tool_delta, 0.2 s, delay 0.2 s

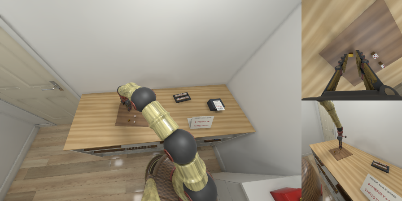R -220 913 506, 0 100 0, 78 0 -63, 28. Base. Camera 1833, 0 84 55, 100 0 0

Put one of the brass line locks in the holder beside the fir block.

R503494517500500499500 B500500500
